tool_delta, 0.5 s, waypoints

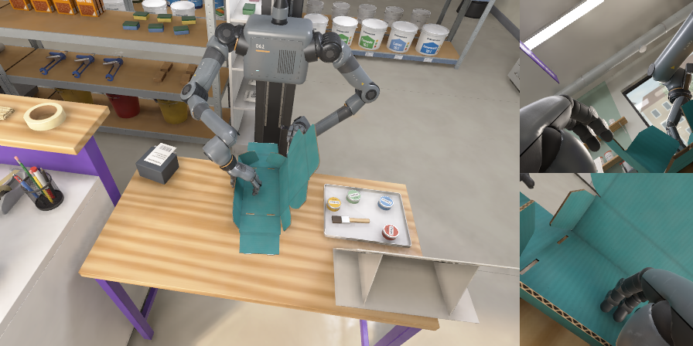R -29 932 794, -3 100 -1, 100 3 -6, 66, tips 17 6 123, 27 88 125, 6 88 124, -16 88 121. L 167 919 1031, -25 28 -93, 7 96 27, 58, tips 17 -10 124, 27 -84 125, 6 -84 125, -16 -84 121. Base. Camera 1752, 3 73 68, 100 -3 0

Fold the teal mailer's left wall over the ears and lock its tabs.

R500499506501501500501t500500500i500500500m500503500r500499500 L505595527521490498501t500500500i500500500r500500500 B500500500
